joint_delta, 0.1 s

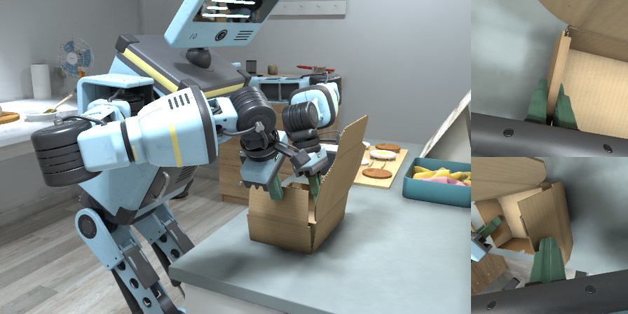R joints 118 71 -76 109 116 -79 42, 471 -282 133, 3 53 -85, -5 -85 -53, 0. L joints 124 11 -96 102 -105 84 -91, 490 -27 39, 29 -2 -96, -6 -100 1, 9. Torso joints 357. Base. Camera 780 -1100 447, -42 87 -27, 90 44 1

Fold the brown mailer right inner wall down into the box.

R501483502505494506522501 L497500496501496497502491 B500500500
